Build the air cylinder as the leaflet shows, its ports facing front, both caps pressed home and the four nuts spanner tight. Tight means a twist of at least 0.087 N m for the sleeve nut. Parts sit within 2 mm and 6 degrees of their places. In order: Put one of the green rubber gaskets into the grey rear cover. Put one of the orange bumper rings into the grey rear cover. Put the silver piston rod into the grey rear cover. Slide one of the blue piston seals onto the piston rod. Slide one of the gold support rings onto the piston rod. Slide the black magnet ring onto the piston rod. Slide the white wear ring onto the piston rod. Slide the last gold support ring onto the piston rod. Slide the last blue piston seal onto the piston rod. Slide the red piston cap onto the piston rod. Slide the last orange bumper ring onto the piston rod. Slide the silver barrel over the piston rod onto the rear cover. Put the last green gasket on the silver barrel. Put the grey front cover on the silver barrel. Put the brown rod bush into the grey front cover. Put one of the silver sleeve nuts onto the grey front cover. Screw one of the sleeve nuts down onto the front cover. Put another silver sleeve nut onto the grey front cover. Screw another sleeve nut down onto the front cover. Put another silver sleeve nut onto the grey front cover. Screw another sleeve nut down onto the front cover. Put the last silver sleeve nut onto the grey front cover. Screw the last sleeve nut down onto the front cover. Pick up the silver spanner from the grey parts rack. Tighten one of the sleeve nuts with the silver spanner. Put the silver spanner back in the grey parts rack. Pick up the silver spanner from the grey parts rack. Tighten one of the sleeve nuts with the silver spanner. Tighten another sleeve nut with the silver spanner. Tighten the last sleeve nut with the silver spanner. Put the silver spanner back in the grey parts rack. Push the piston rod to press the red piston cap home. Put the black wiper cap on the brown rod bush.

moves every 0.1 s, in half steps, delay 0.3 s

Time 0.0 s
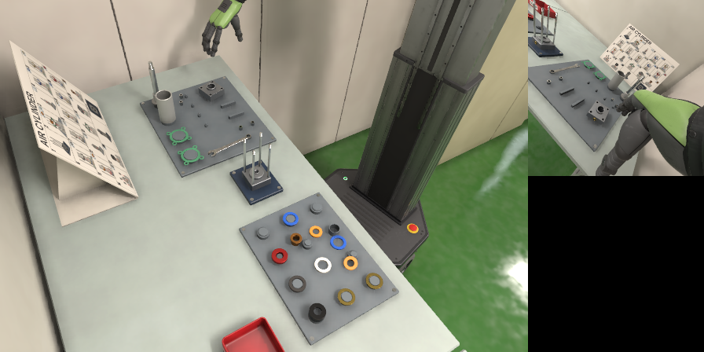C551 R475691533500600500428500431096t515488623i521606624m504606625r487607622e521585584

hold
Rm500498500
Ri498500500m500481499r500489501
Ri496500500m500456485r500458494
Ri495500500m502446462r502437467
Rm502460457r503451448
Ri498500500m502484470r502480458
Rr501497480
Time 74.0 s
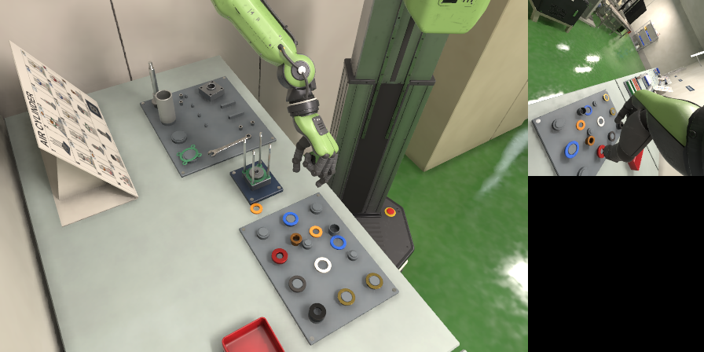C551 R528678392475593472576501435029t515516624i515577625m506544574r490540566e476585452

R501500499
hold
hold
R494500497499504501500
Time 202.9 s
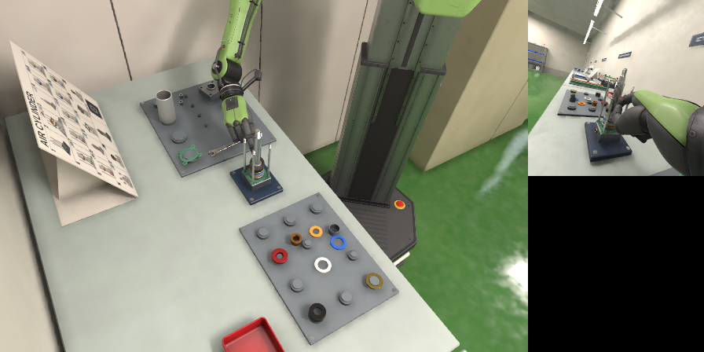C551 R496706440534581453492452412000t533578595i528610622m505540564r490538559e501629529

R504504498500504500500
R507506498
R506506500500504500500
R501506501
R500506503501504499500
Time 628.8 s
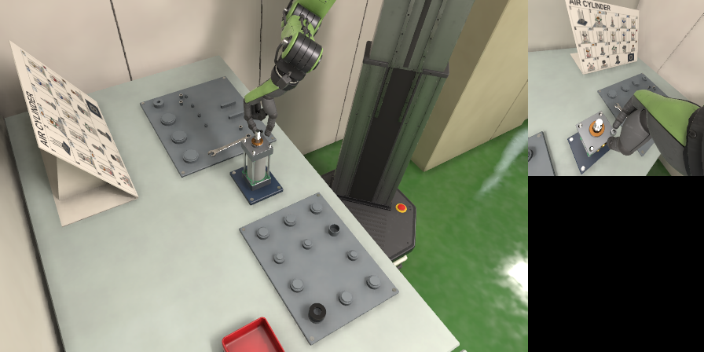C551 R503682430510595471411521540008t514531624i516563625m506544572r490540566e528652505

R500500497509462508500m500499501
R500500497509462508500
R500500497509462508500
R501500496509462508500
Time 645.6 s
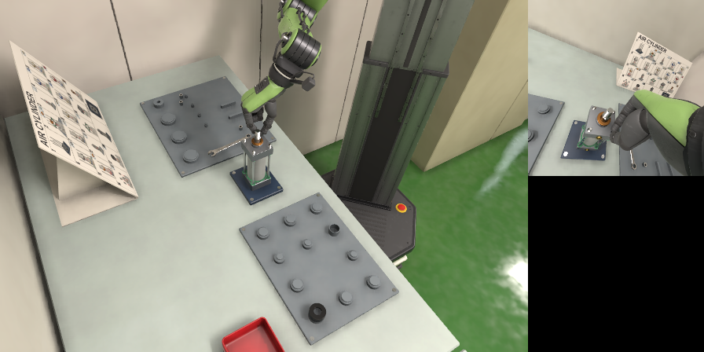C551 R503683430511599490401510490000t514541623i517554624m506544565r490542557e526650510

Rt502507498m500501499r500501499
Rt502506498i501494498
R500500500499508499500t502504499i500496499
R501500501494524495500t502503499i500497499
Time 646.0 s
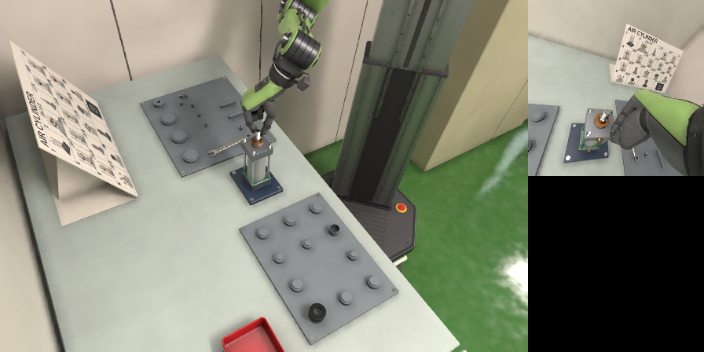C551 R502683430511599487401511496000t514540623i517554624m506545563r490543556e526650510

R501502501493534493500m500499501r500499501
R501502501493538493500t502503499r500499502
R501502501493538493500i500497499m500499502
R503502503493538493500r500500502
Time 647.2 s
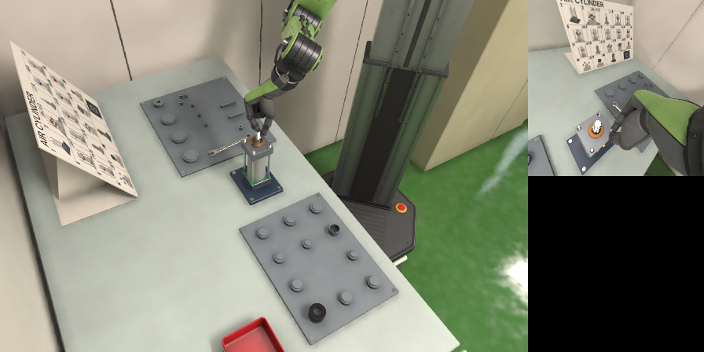C551 R503682430507595468418524552000t515540623i517556625m507545564r490542557e529652503

Rm500500501r500500501
hold
hold
hold
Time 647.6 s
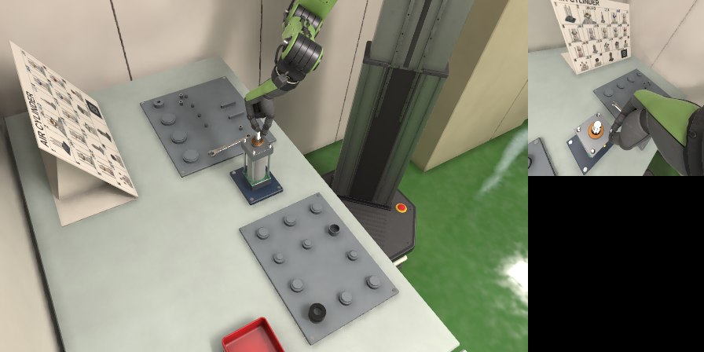C551 R503682430507594468419524553000t515539623i517556625m507545565r490542557e529652502

Rt500505499i500494498
Rt500505499i500493498m500500499r500500499
Rm500500498
Ri501494498
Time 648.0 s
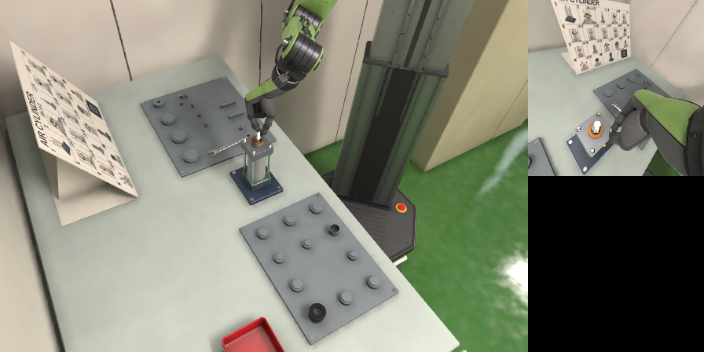C551 R503682430507594468419524553000t515540623i517556625m507545566r490542558e529653502

Rt500501500i500497499m500499501r500500501
Rt500499500i500500499m500499503r500499502
Rt500497500i500502500m500499503r500499503
Rt500494500i499505500m500500503
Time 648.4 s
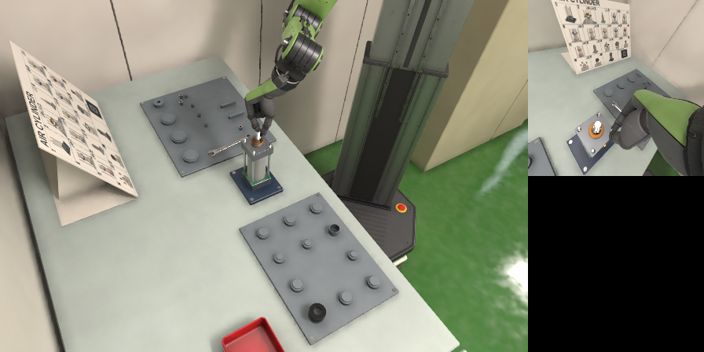C551 R503682430507594468419524553000t515541623i516556625m507545564r490542558e529652502

Rt500491500i499507500m499500504r500499504
Rt500493501m499500505r500499504
Rt500495501r500499504
Rm500500503
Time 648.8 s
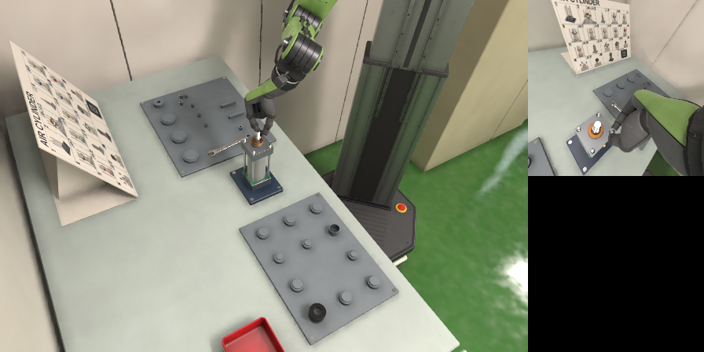C551 R503683430507595468419524553003t515534623i516561625m507544569r490541561e529653502

Rr500500502
hold
hold
R500500500501492501500
R500498500503482503500
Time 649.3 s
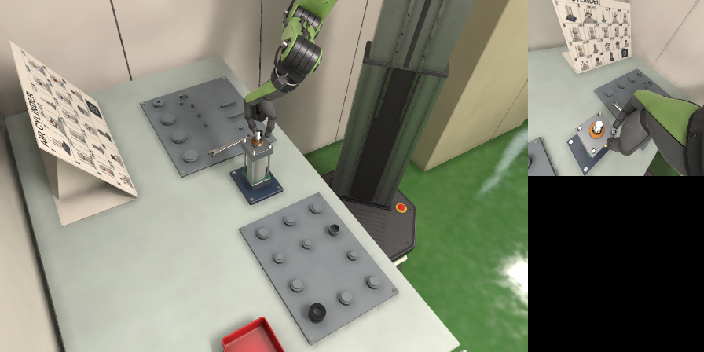C551 R503683430507594468419524553010t515529624i515564625m506544574r490540566e529653502

R499498499504472504500
R499498499506466505500
R499500499507462507500
R500500497507462507500
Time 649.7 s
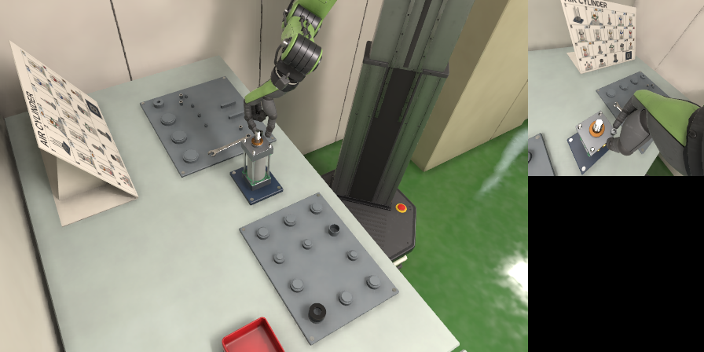C551 R503683430509595471413522544010t515529624i515564625m506544574r490540566e528652504

R500500497507462507500
R500498497507464507500
R500500497506470505500
R500500497504478504500
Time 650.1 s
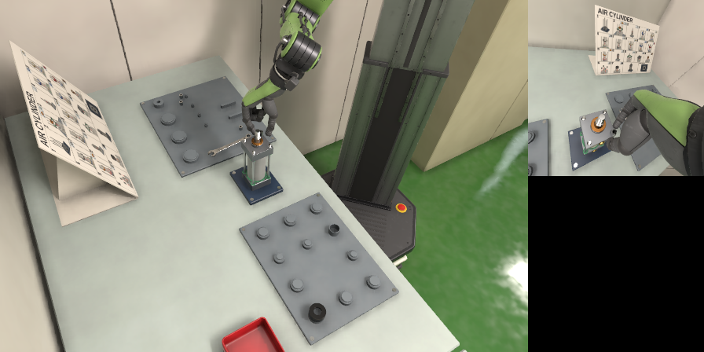C551 R503683430512597479403516520010t515529624i515564625m507544574r490540566e527651507

R501500499503488503500
hold
hold
hold
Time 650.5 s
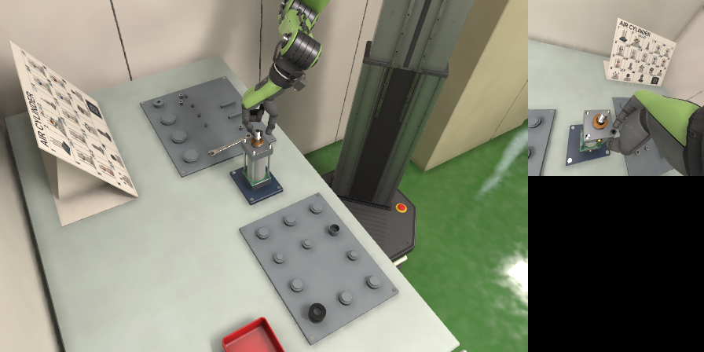C551 R502683430512598484401513504010t515529624i515564625m507544574r490540566e526651509

R500500497t500503500i500498500
Rt500505500i500497500
Rt500505500i500496500
Rt500504500i500496500
Ri500496500
Rt500502499i500497499
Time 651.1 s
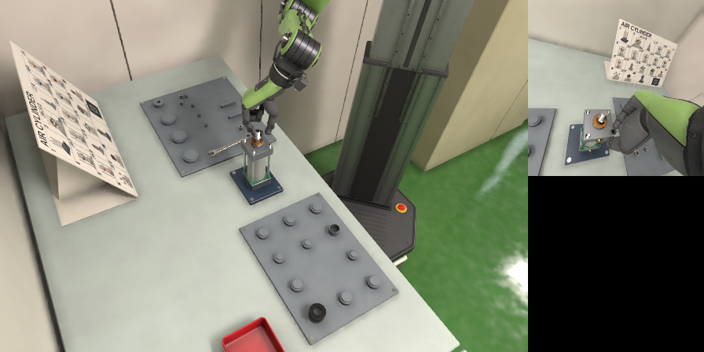C551 R502683430512598485401513504006t515533624i515563625m507544574r490540566e526651509

Rt500507498i501493498m499499498r500500498
Rt501512496i502488496m499500497r500500497
Rt501512496i502488496r500500497
Rm500500497r500500497
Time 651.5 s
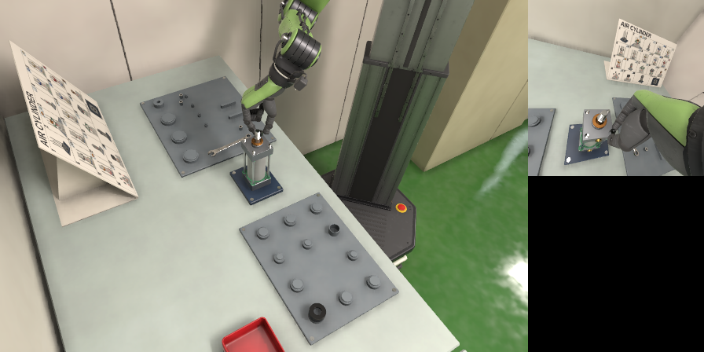C551 R502683431512598485401513504002t515535624i516560626m507544574r490540566e526651509

Rt503508497m500500497r500500497
Rm500500497r500500497
Rt504507498m500500497r500501497
hold
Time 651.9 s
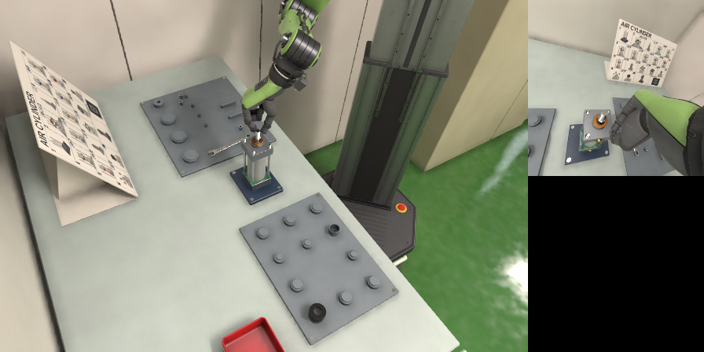C551 R502683430512598485401513504000t513541622i516555624m506544571r490540562e526651509

R501500496499508499500m500500497r500501497
R501500499496516496500
R501502499494526495500t504508498m500500497r500501498
R501502499493532493500
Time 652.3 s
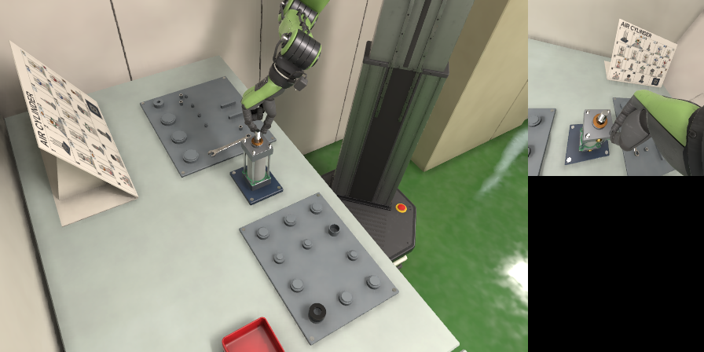C551 R502683430512598485401513504000t513541623i516555624m506544567r490541558e526651509

R501500499493538493500
R500500497491538495500
R500500497491538495500t503505498i501494498m500501499r500501500
R501500499491538495500t504504499i501495499
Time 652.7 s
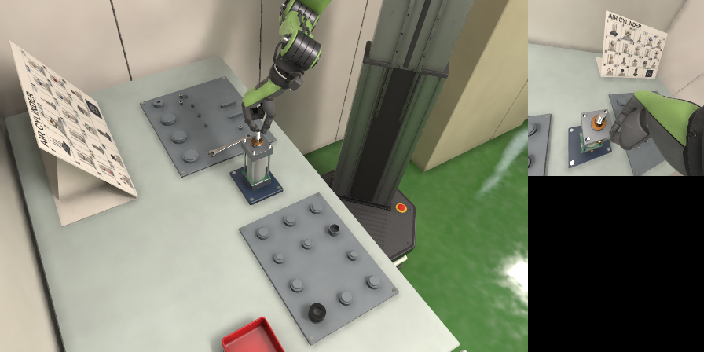C551 R503683431512597478404517522000t513543622i516555624m506544563r490542556e527651507

R501500496494532495500t504503499i501496499
R501502496496526496500
Rt503501500i500497499m500500501
R498502496500506500500t503500500i500498499m500499502r500499501
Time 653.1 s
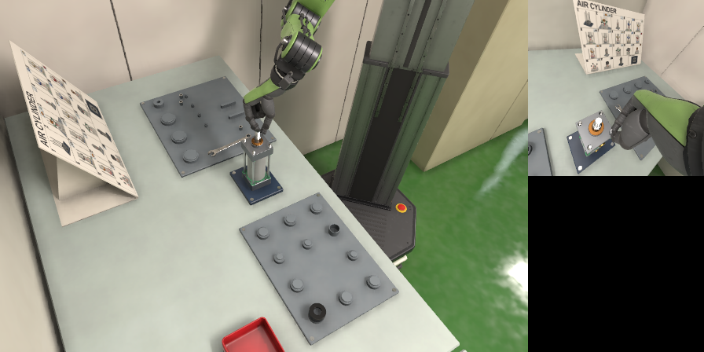C551 R503683431509595470414522546000t512543622i517555624m506545563r490543556e529652504

R498502496500502500500t502501500r500499502
R498502496m500499502
Rt502503499i500496499m500500501
Rt501500500i500498500
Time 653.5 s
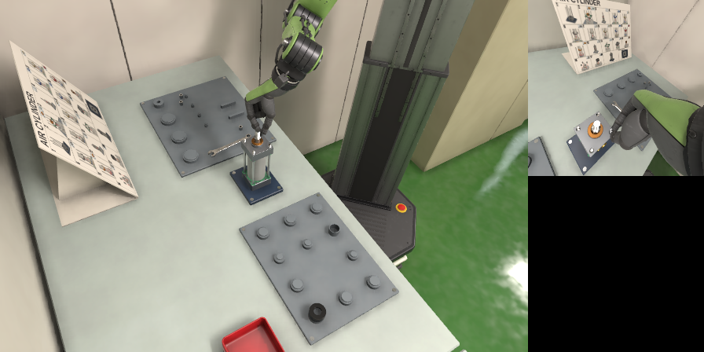C551 R503682431507594468419524553000t513541623i516555624m506545564r490543557e529652503

Rt500498500i500501500
Rt500496500i500503500
Rt500494500i500505500m500500501r500499501
Rt500494500i499505500m500499503r500499503
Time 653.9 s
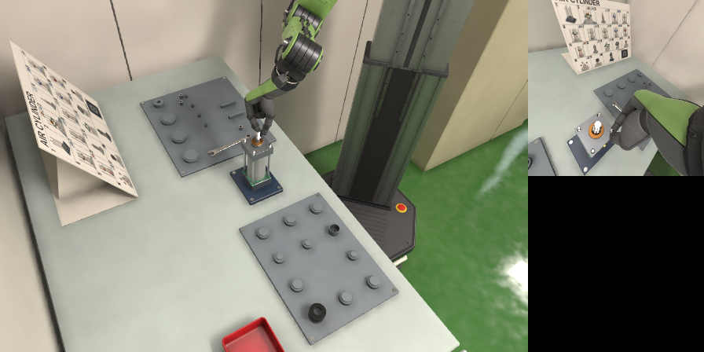C551 R503682430507594467419524553000t514539623i516556625m507544565r490542558e529652503

Rt501495501i499504501m500499505r500499505
Rt501496501i499503501m500500506r500499505
Rm499500505r500499504
Rr500499503
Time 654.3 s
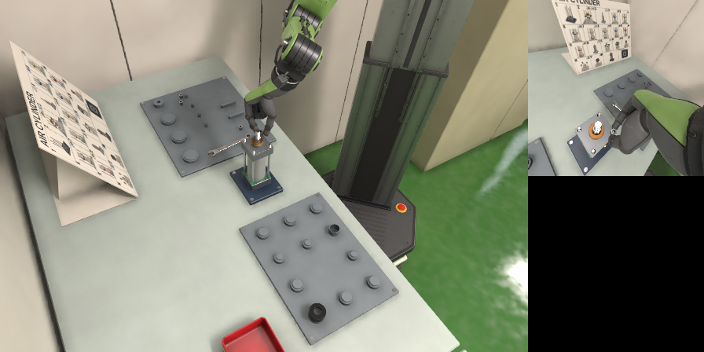C551 R503683430507594468419524553005t514533623i516562625m507544568r490541560e529653503

Ri500501500r500500502
Rt500499500m500500501
hold
hold
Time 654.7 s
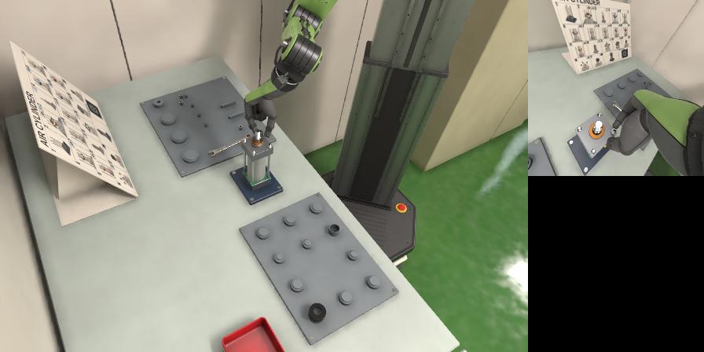C551 R503683430507594468419524553010t515529624i515565626m506543574r490540566e529653503

R500500500501492501500
R500500500503484503500
R499500499504474504500
R499500499507466504500
R499500499509462505500
R500500497507462507500
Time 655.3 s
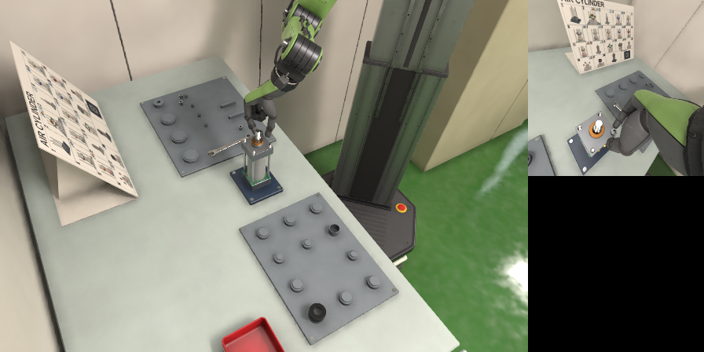C551 R503683430508595469415523547010t515529624i515565626m506543574r490540566e528652504

R500500497507462507500
R500498497507462507500
R500498494507462507500
R501500496509462508500
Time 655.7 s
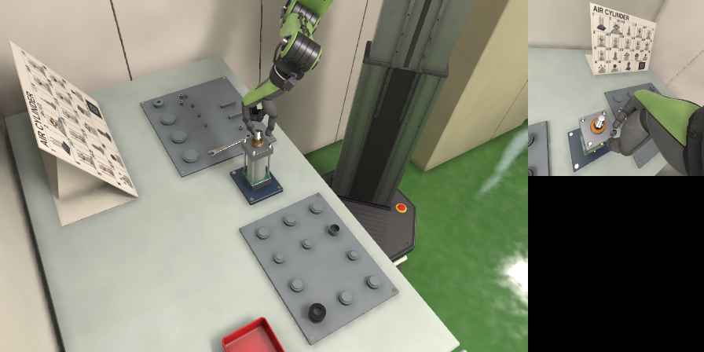C551 R503683430512597478404517523010t515529624i516565626m506543574r490540566e527651507

R501500496509462508500
R503500494508462510500
R503500494508462510500
R502500491508462510500
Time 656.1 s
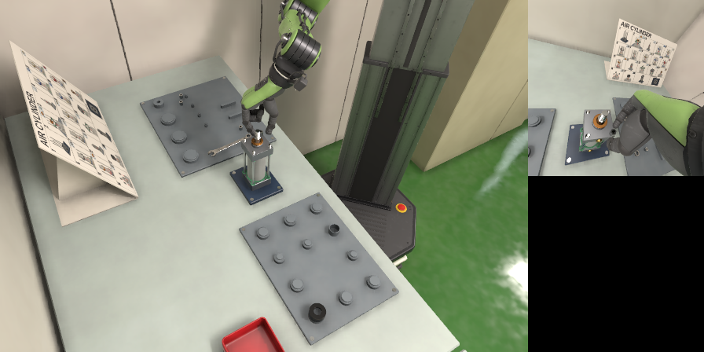C551 R502683431511599488401511497010t515529624i516565626m506543574r490540566e526650510

R502500491509462511500
R504500490508464510500
R505500488506468508500
R505502488505474507500
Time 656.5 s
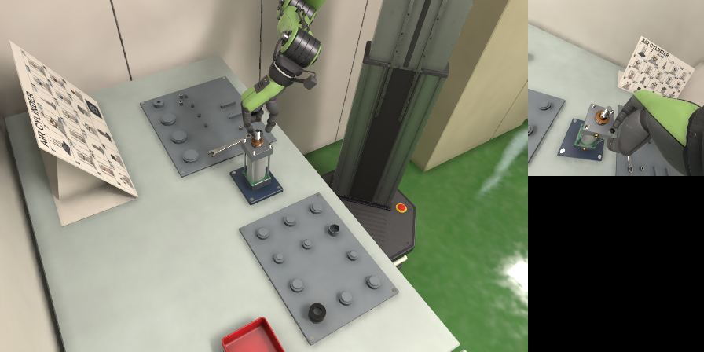C551 R502683431507600497404505471010t515529624i515565626m507543574r490540566e525649513

R504504496504486504500
hold
hold
R500502500500500500500
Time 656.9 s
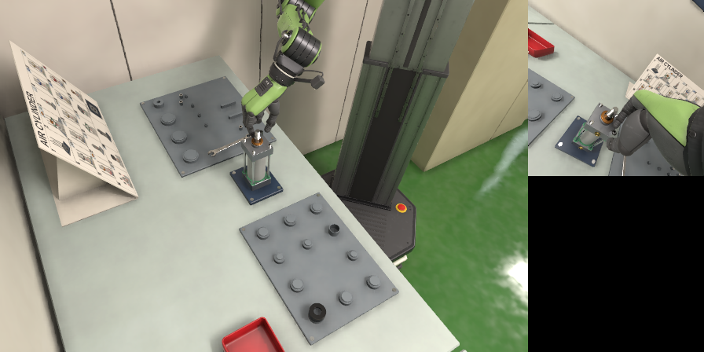C551 R502682430500600502412501452010t515529624i516565626m506543574r490540566e525649514

hold
Rt501504500i500496500
Rt501505500i500495500
Rt500504500i500494500
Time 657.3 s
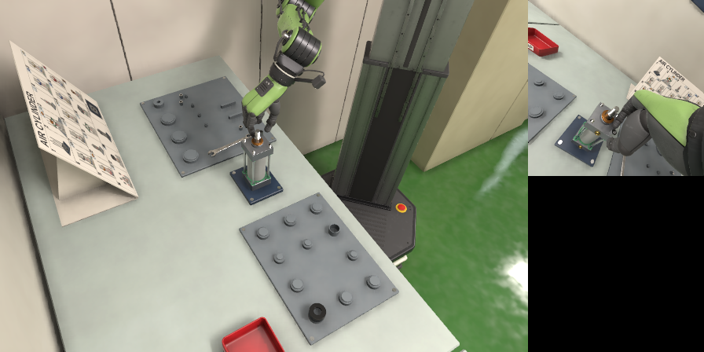C551 R502682430500600503413501451010t515529624i516565626m506544574r490540566e525649514

Ri500498500
Rt500504499i500495498m500500499r500500499
Rt501509498i501491497m500500497r500500497
Rt501512496i502488496
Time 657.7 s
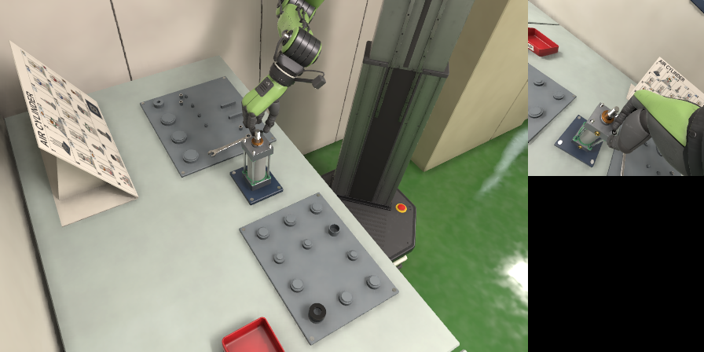C551 R502682430500600503413501451003t515533624i516559626m506544574r490540566e525649514

R501500499497508497500m500500497r500500497
R500500500495518493500m500500497r500500497
R500498500494526492500t501507498i501492497m500500497
R499498501492532490500i501492497m500500497r500500497
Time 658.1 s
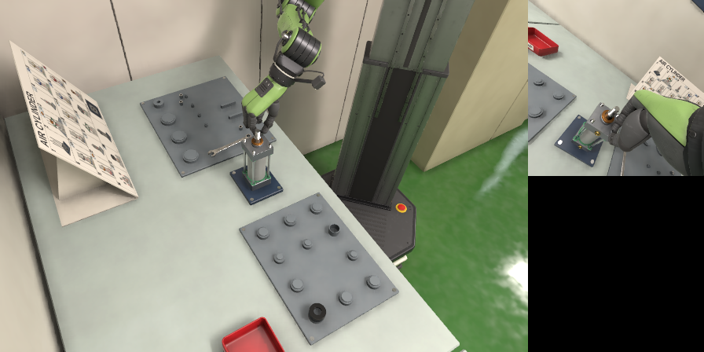C551 R502683430500600502413502452000t515539623i517554624m506544572r490540563e525649514

R500500503491536489500m500500497
R500500503491538489500i501493498m500500497r500501497
R500500503490538491500t503505499i501494498m500500497
R500500503491536492500t502503499i500495498m500500497r500501498
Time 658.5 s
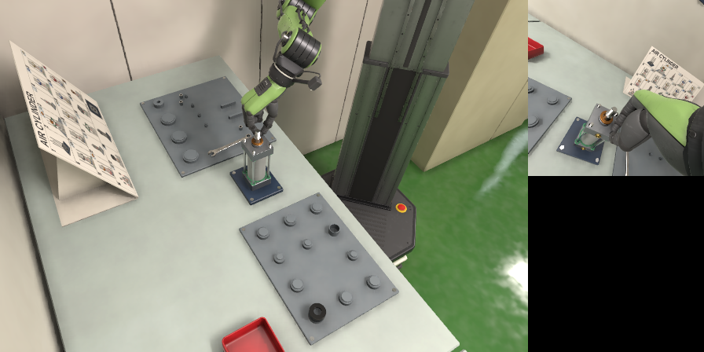C551 R502683430507600497405505470000t514539623i517553624m506544568r490540560e526650512

R500500503493530493500t502501500i500497499m500501498r500501499
R500500503497524495500t502499500i500499499m500501500r500501500
R501500501498514496500t501500500i500499500m500500502r500500502
Rt499500500i500499500m500499503r500499503
